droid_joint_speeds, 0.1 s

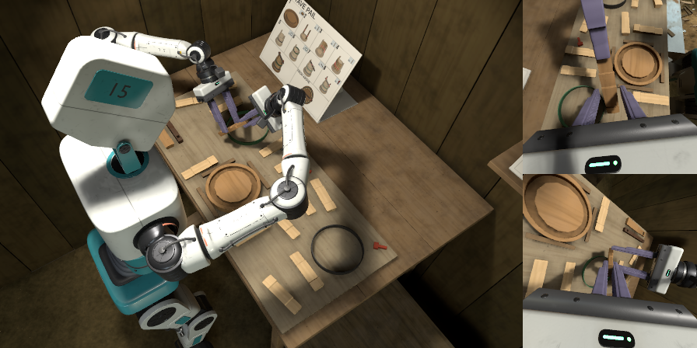R joints 100 11 -92 69 -49 72 -139, 465 110 199, -23 56 -79, -16 78 60, 10. L joints 97 65 -94 110 -65 66 -31, 441 173 135, 7 -54 -84, -96 -27 9, 48. Torso joints 380. Base. Camera 2 -705 1299, 30 47 -83, 84 -54 0

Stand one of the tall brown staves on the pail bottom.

[0.00, 0.00, 0.00, 0.00, 0.00, 0.00, 0.00, 1.00, 0.05, 0.05, 0.04, -0.01, 0.05, 0.09, -0.02, 0.62, 0.000, 0.000, 0.000, 0.00]
